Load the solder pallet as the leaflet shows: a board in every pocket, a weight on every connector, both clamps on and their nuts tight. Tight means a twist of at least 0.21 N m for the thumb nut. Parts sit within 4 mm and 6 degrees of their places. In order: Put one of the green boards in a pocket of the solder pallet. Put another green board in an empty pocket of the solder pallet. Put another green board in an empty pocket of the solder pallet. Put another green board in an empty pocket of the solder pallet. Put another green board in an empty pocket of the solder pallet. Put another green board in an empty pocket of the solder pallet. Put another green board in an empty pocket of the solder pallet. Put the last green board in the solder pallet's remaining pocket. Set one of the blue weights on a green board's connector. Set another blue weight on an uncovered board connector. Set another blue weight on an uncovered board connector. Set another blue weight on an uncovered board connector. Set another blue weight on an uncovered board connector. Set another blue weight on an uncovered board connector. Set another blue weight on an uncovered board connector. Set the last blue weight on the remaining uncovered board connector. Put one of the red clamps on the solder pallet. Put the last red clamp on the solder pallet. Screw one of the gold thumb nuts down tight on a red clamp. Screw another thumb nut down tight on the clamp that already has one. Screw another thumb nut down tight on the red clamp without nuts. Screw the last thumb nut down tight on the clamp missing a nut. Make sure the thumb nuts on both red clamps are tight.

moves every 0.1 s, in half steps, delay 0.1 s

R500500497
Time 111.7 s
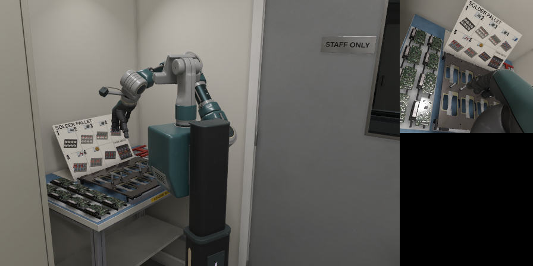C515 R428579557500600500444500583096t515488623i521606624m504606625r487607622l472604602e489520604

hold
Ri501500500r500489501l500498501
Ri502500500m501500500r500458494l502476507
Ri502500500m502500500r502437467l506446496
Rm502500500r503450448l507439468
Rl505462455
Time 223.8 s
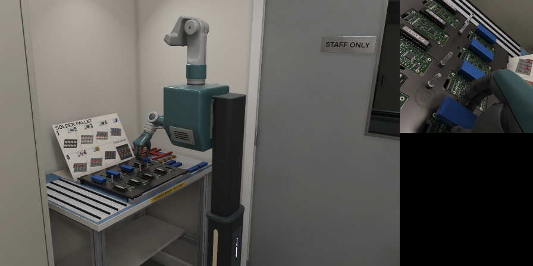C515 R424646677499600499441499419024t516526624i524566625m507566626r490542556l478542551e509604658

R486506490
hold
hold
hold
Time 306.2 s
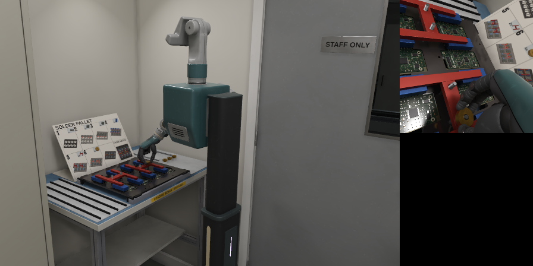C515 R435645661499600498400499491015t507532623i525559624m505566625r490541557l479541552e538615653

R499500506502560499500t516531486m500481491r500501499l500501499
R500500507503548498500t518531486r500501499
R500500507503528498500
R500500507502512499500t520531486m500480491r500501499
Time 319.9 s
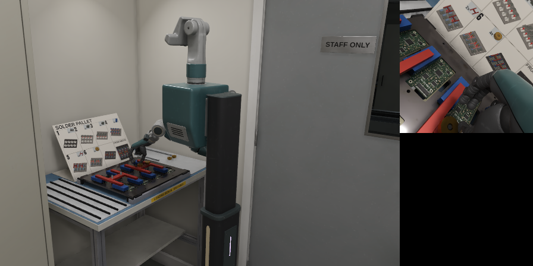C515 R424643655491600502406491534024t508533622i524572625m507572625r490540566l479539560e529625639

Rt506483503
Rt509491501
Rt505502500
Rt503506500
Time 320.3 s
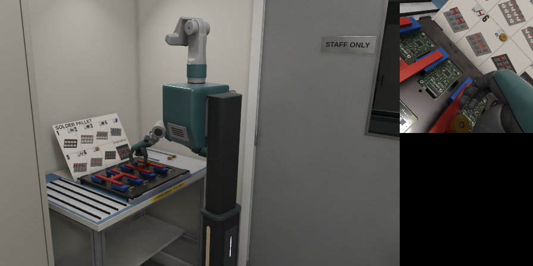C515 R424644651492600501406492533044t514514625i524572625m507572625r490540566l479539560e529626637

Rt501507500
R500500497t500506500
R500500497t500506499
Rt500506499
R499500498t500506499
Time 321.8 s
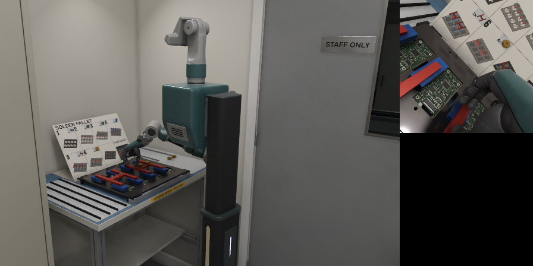C515 R416644652492600501406493533030t516527624i524572625m507572625r490540566l479539560e521626638

R529498514t500494501
R537500496t499492501
R534502479t500491501
R523504464t502489501
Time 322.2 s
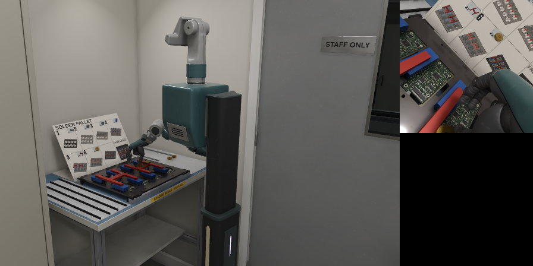C515 R421644657492600501406492533028t513529623i524572625m507572625r490540566l479539560e527625639

R503502456t504489501
R482500457t507493501
R466500473t507498500
R460500496t505503500
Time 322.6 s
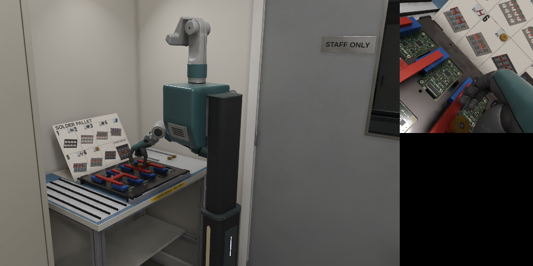C515 R423644650492600501406492533043t513514625i524572625m507572625r490540566l479539560e528627636

R467500516t501505500
R481500528t499506500
R499498533t496507500
R519500533t494506499
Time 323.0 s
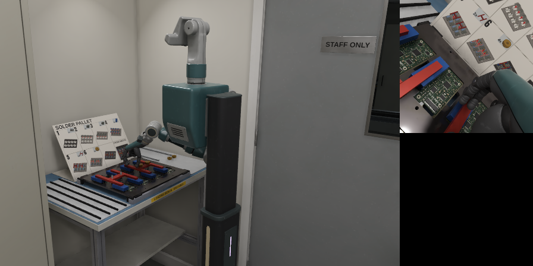C515 R416644652492600501406492533041t522517625i524572625m507572625r490540566l479539560e521626637

R534502520t492502500
R543502502t491497500
R539502479t493492501
R528504463t497489502
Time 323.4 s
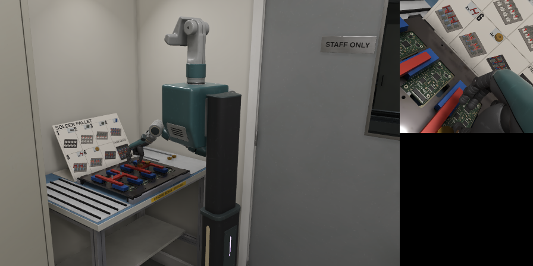C515 R421644657492600501406492534026t514531623i524572625m507572625r490540566l479539560e527625639

R505504455t500488502
R482500457t505491501
R466500470t507496501
R458500493t508502500
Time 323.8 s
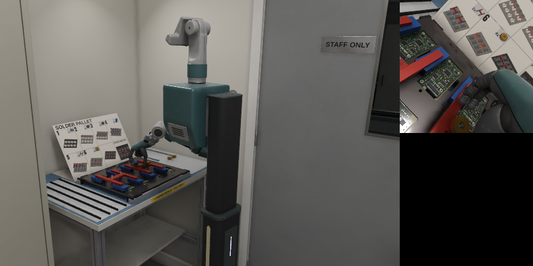C515 R423644650492600501406492533043t507515624i524572625m507572625r490540566l479539560e528627636

R462498515t506507500
R473500534t502509499
R494500543t500509499
R521500544t496506499
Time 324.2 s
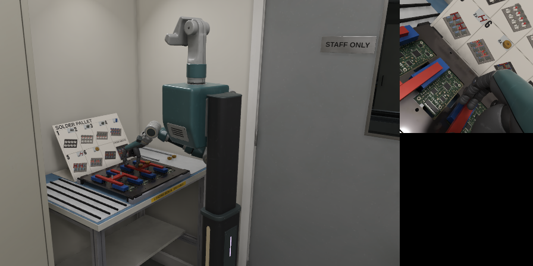C515 R415644652492600501406492533040t520518625i524572625m507572625r490540566l479539560e521626637

R538500522500476500500
R540500491500434500500t498500500e549468551
R537498469500402500500t499499501e539456563
R533498457500390500500t499498501e518454561
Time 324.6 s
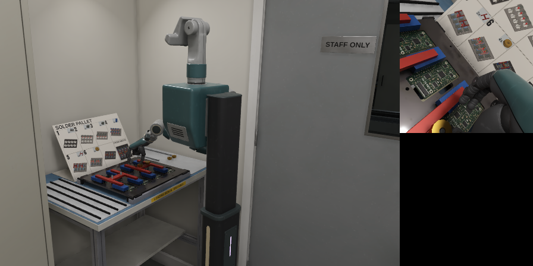C515 R421645657492600500401493512034t516523624i524572625m507572625r490540566l479539560e528622645

R525498463502388496500e480456555
R514498478506386491500e438456551
R503498490506386491500e412456542
R499496496504386495500e403458529
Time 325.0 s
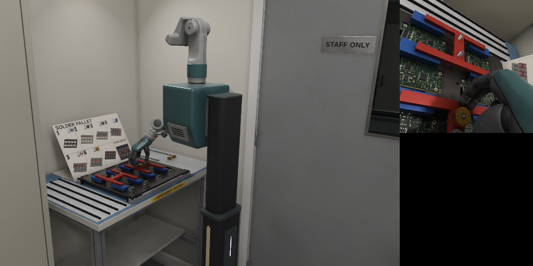C515 R427644651497600499424497435036t515521625i524572625m507572625r490540566l479539560e524612657

R500496497500412497500
R502496496499456498500
hold
R502498496500498500500
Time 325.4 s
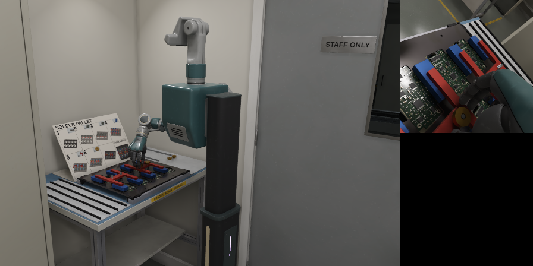C515 R427644651499600500474499403036t515521625i524572625m507572625r490540566l479539560e510606661

hold
R498500497
hold
hold
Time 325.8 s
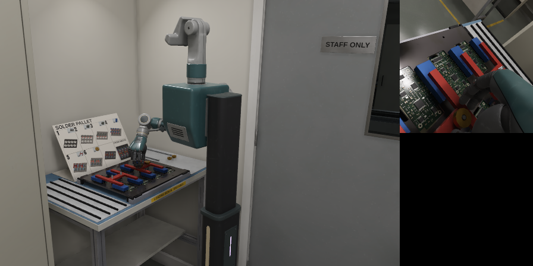C515 R427644651499600499475499403036t515521625i524572625m507572625r490540566l479539560e510606661

R498500497
hold
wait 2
R502498496t500507500i500496501m500495501
Rt500512500i500490501m500490501
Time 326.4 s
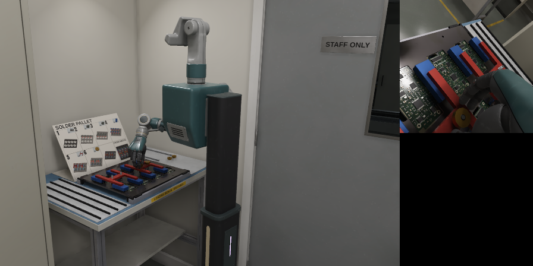C515 R427644650499600499475499403036t515521625i524572625m507572625r490540566l479539560e509606661

Rt500512500i500488500m500488500
Rt500503499i500499499m500499499
R500500497t501514495i499498498m499497497r500501498l500501498
Rt503527489i498492496m499491494r500500497l501500497
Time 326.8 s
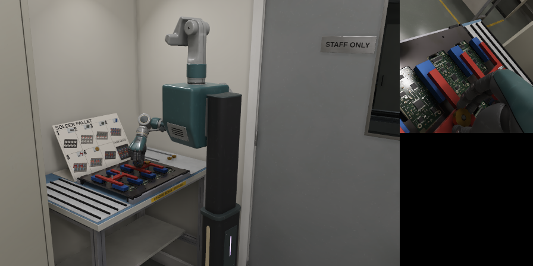C515 R427644650499600500475499403021t515528625i524564626m507565626r490540566l479539560e510606661

Rt504533486i498487495m499487494r500500497l501500497
R498498494500504500500t503530487i498487495m500487494r500500497l501501497
R498498494500528500500t503531487i498485495m500484494r500500497l501500497
R497500495500556500500r500500497l500500498
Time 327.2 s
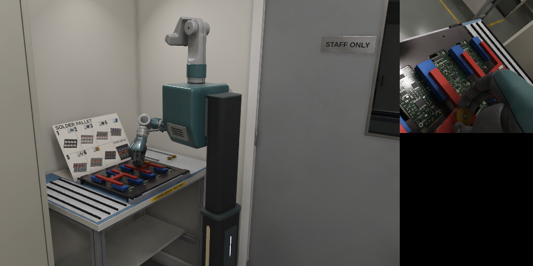C515 R427644651499600500474499404018t516531624i523563624m506565624r490540562l479539556e510606661

R497500495500578500500t503532486r500500497l500500498
R495502496501592502500t505532486r500501497l500500498
R496502498501600502500
R496502501501598502500t509532486i498488496m498483493l500501498
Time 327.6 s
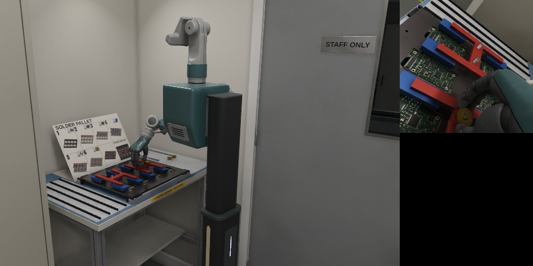C515 R427644650500600499429500430018t511531624i524561624m508565625r490540558l479540553e522611658

R494502502501590502500
R495502503501578502500t513533486i498490496m497482492r499501499
R497502502501564502500
R495502503501550502500t518532486r500501499l500501499
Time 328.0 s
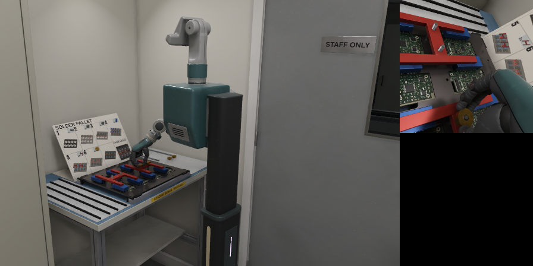C515 R427645650500600499401499486015t506532623i525559624m507565625r490541557l478541551e531617651

R496500505500530500500
Rt521532486r500502499
hold
R496500505503504500500t522533485
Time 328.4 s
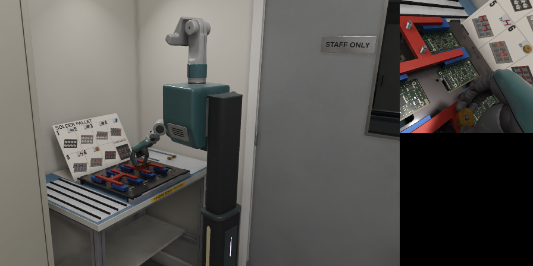C515 R427645650499600498400499508015t505532623i525558623m505565625r490542556l478541551e531620647

hold
Rt523533485i496490496
Rt515525491i497492497m500487494
R496502505t506509498i499497499m500495498
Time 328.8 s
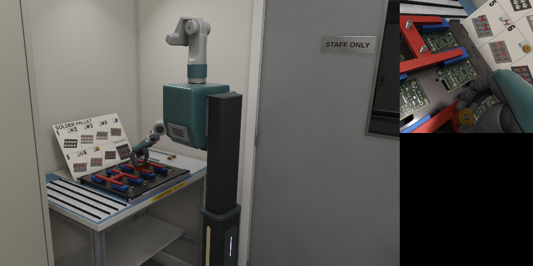C515 R427645650499600499400499509015t507532623i525559623m505565625r490543556l478541550e531620647

Rt498500500i501500500m500501500
Rt499500500i500501500
Rt500499499i500503500m500502500
R500500503t501499499i500503500m500503500
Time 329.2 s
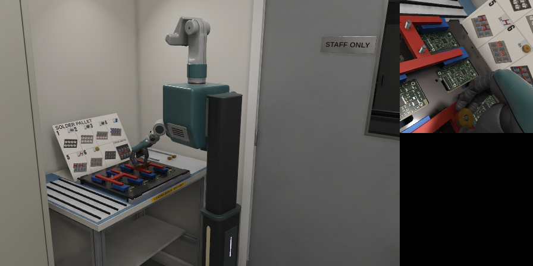C515 R427645650499600499400499509019t505529623i526560623m505566625r490543556l478541550e531620647

R500496500t502494499i500506500m500506500r500499501l500499501
R500486497t506490501i499511501m501507500r500499502l500499503
R503478498500498500500t507493502i498510502m501504501r500498506l501498506
R512474514500484500500t506497501i499505501r500499504e507486520
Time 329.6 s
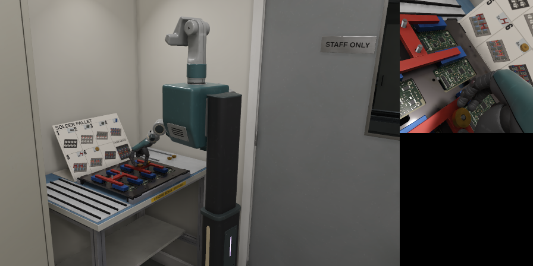C515 R427644651499600499400499510031t508523623i525568624m505572625r490543557l478541552e531620647

R523476533500470500500r500498506l500500502
R531492544500458500500t502501500i500499500r500499505l500500502
R534508545500452500500r500499503
R522518531500462500500i499500500r500500502
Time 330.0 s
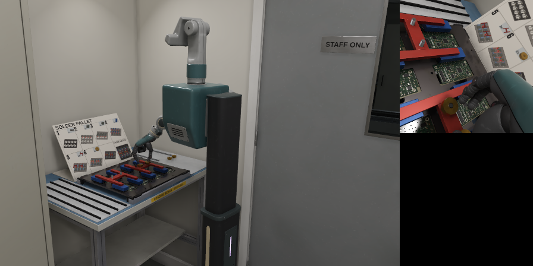C515 R431640657499600499401499490038t514520624i524573625m506573626r490540564l478540556e534615654

R509522513500478500500l500500502
R502516499500490500500
hold
Rl501500501
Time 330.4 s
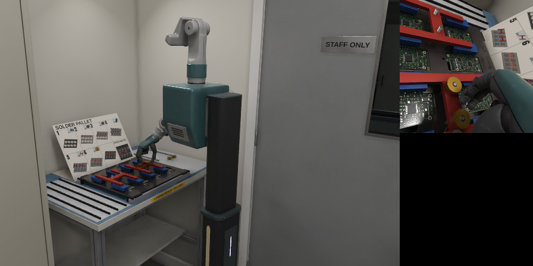C515 R434644662499600499404499471037t515521624i523573625m506573626r490540566l478539559e536612657

R500500497
Rt500502500i500498500m500496499
Rt500508500i500493500m500491499
Rt500511500i500489500m500488499
Rt500511500i500489500m500490500
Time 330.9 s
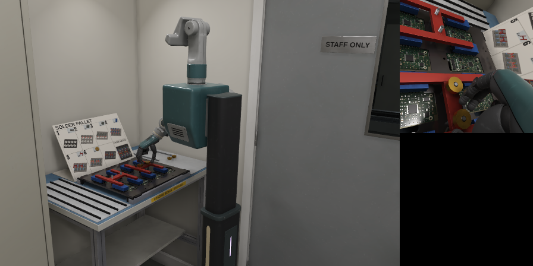C515 R434644662499600499404499471031t515523624i523570625m506569625r490540566l479539560e536612656

Rt501502499i500501500m500501500
Rt502514495i499499498m500497497r500500498l500500498
Rt503526490i498492496m500490494r500500497
Rt503531487i498488495m499487493l501500497
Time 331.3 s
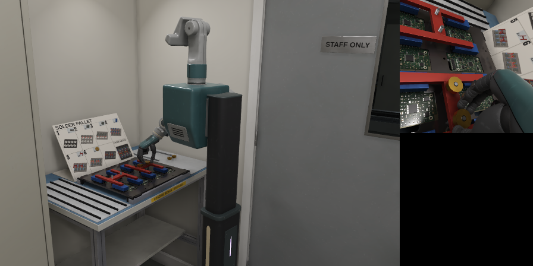C515 R434644662499600499404499471022t515528624i523564625m506564625r490540566l479539559e536612656

R498498497500504500500t503529488i499489496m499487494r500500497
R498498497500532500500t503531488i499487496m499484494r500500497l501501498
R497500500500562500500r500500497l500500498
R499500498500576500500t505531487r500500497l500500498e510536456
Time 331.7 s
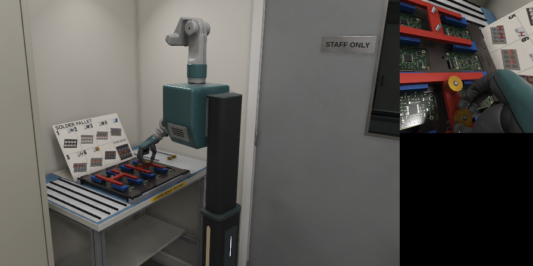C515 R434645662499600499402499480018t514530623i523562624m505564624r490540562l479540556e537613655

R500502500501578502500
R498502501503566500500t510531487m500484492r500501497l500501498
R500502503502552499500t514530487m500483492l500501498
R501500504502530499500t517530488i497492497l500501498
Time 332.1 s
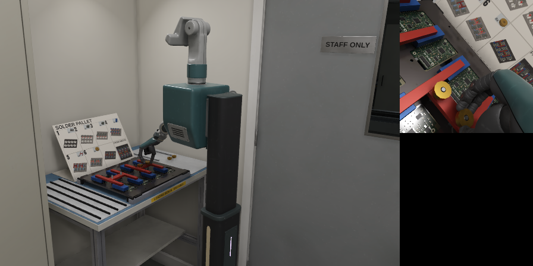C515 R434645661499600499405499531015t505531622i524559623m505564625r490540559l479540554e538620646

Rt519531488i497492497r499501499
hold
R502500499500504500500t519531487i497488495r500501499l500501499
hold
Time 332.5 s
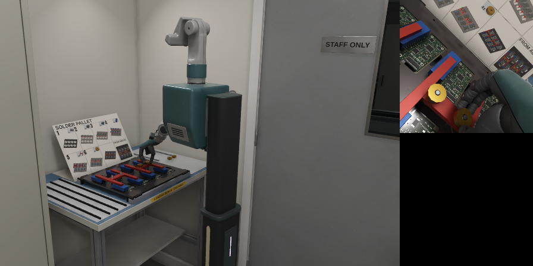C515 R434645662499600499409499542016t507531623i524562624m505563624r490541557l478541552e537622644

hold
R500502497t514523492i498489496m500488495r500501499
R500504497t505508498i499496499m500496498r499500500
Rt500499500i500501500m500501500r500500501
R500502497t500499500
R500500497t501498500i500502500m500502500
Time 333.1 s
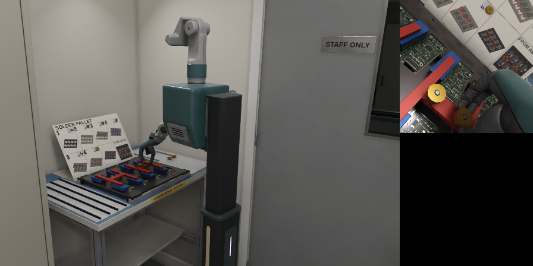C515 R434645662499600499410499543019t506530623i524563624m506565624r490542557l478542551e537622643

R500496497t501498500i500502500m500502500
R500488497t502493500i500506500m500506500r500499501l500499501
R501480502t505489501i500512501m500510501r499500503l501498503
R507476517t506491502i500510501m500507501r500499504l501498506
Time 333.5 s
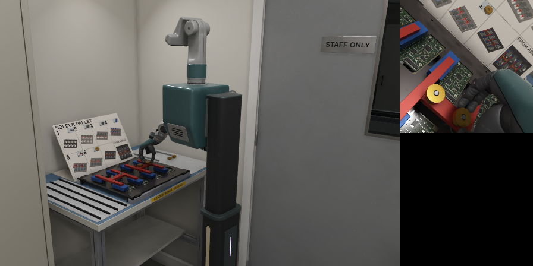C515 R434644662499600499410499544029t508525623i524568624m506569625r490541557l478541552e536622644

R516480540500498500500t505495501i500505500l500500504
R526494565500496500500t503499501r500498504l500499502
R533508585500494500500t502500500l500500502
R537516594500494500500r500499503
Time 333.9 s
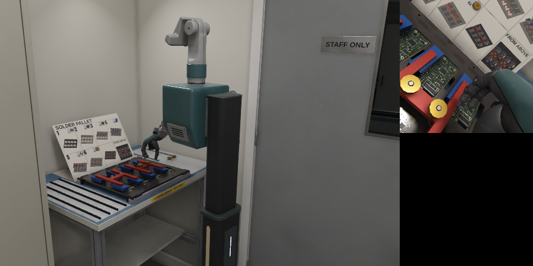C515 R439641673499600499409499542042t514518624i524575625m506575625r490540562l478539556e539619648

R538518596500494500500i500500501r500500502l500500502
R538518596500494500500
R538518596503494500500m501501500r500501501l500500501
R538518596503494500500r500501501l501500501
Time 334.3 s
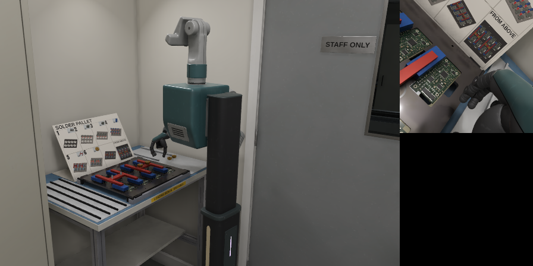C515 R447645694499600498407499537042t514518624i524575626m506575625r490540565l478539559e545612654

R538520596500494500500
R537520591500496500500
R532522580501496502500
R522522555
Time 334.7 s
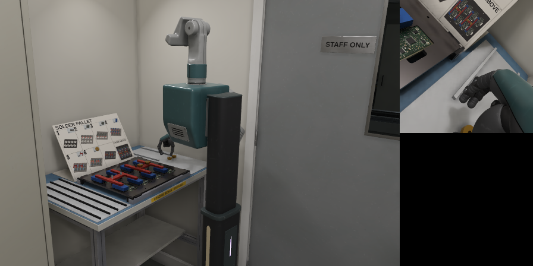C515 R455650715498600498406499534043t514518624i524575626m507576626r490540566l479539559e545607659

R514518530
R505508511502500499500
hold
R499500496
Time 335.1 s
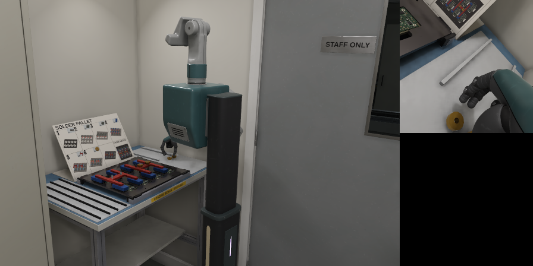C515 R457653722498600499406499533043t514518624i524575626m507576626r490540566l479539559e543606661

hold
R499502496t501503500i500496500m500497500
R500514497500502500500t501505500i500494500m500494500
R502528496i500494500
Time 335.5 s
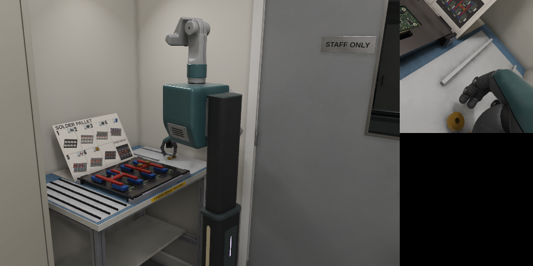C515 R457654722498600499406499533039t515519624i524573626m507574626r490540566l479539559e542606661

R501526494t500504500i500494500m500494500
R500514497t500504500i500494500m500494500
R500504497t500504500i500493500m500494500
Rt500504500i500493500m500494500
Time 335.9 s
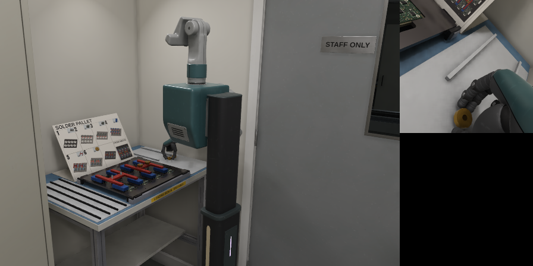C515 R457659721498600499406499534026t515525624i524565626m507566626r490540566l479539559e542608659

Rt500504500i500493500m500497500
Rt500502499i500498499
Rt500507498i499497498m499497498r500500499l500500499
Rt501512497i499495498m499495497r500500497l500500497
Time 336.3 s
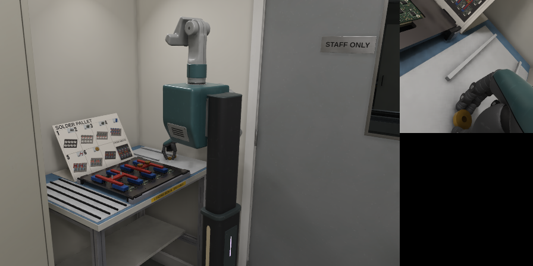C515 R457659721498600499406499534022t515525625i524561626m507564626r490540566l479539559e542608659

Rt501514497i499494498m499494497
Ri499494498m500494498r500500497l501500497
R499488498i499493498m500493498r500500497
R499476496l500500498
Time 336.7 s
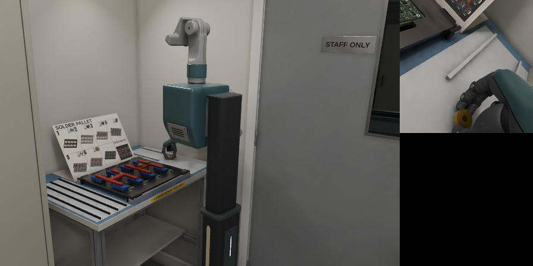C515 R457659721498600499406499534020t516527624i524560625m506563625r490540562l479539556e542608659

R495460486500494500500r500500497l500500498
R489448474500482500500
R475448451500460500500i498494498r500501497l500501498
R466456428500442500500
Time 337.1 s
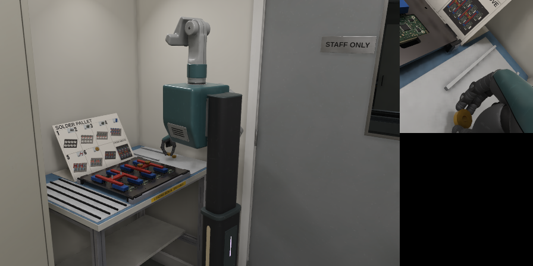C515 R455650718498600499403499524019t516527624i524560625m506563625r491540559l479540554e543606661

R460466416500432500500
R458474412500428500500t500513497r499501498l500501498
R455480409500426500500
R455482409498426501500
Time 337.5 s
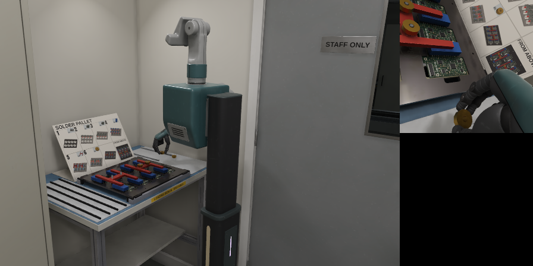C515 R447644700499600500403499474020t515527624i524560625m506563625r490541557l478541551e539604663

R455482409498426501500r500502499
R455480409500426500500
R455480409499426498500
R455482409499426498500
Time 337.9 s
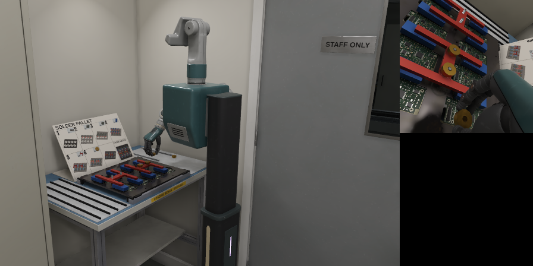C515 R437640681499600500432499427020t515527624i524560625m506563626r490543555l478541551e526604665

R455482409500428500500
R454480407500432500500
R455480405499452498500
R452480401499474498500
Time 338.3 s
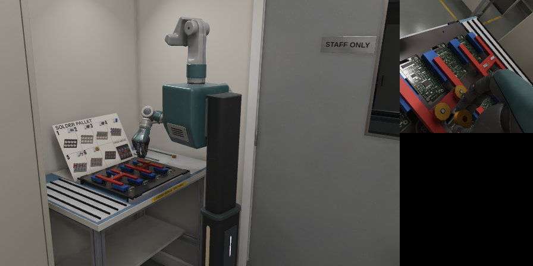C515 R428636662499600500477500403020t515527624i524560625m506563626r490543555l478541551e509602664

R451480400
R451480400
R451484400
R452492401
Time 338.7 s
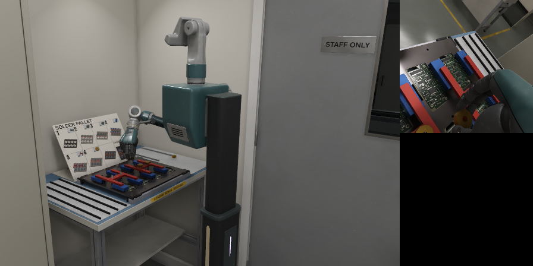C515 R417632641500600500484500401020t515527624i524560625m506563626r490543555l478541551e498604659

R460510416
R468528434e477500485
R482536461e490496497
R493532483
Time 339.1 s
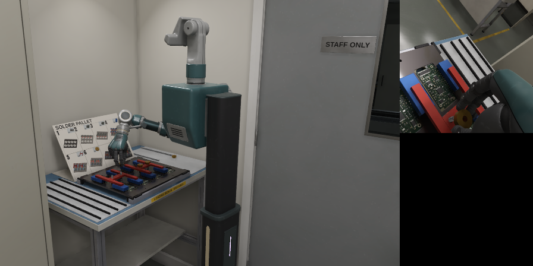C515 R409635624500600500483500401020t515527624i524560625m506563626r490543555l478541551e490605653

R498518494
hold
R500500497
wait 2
R502508496
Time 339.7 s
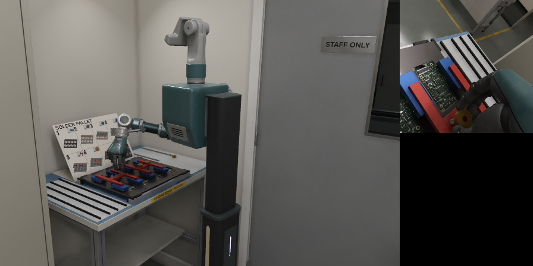C515 R409639623500600500483500401020t515527624i524560625m506563626r490543555l478541551e489606652

R505514494500498503500
R504516495
R500514497
R500512497
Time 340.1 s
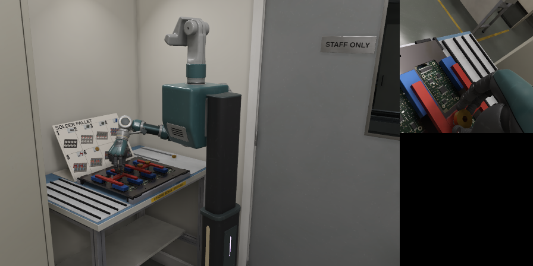C515 R409641623499600499484499401020t515527624i524560625m506563626r490543555l478541551e491607652

R500508497
R500504497
hold
Rt499513496
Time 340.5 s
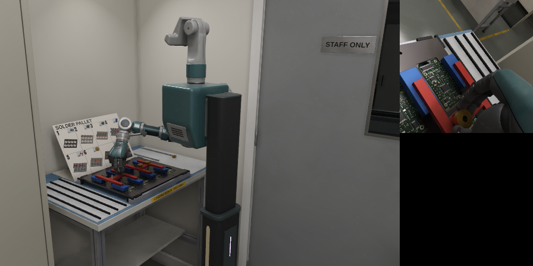C515 R409643623499600499484499401020t515527624i524560625m506563626r490543555l478541551e491607651

hold
R500500497502504499500t499512497i499495499m500494498
R498500497502526499500t499511498
R497500495500554500500
R498500497500582500500t500510498i499496499m500495498
R496502498500604500500t500509498i500497499m500496498
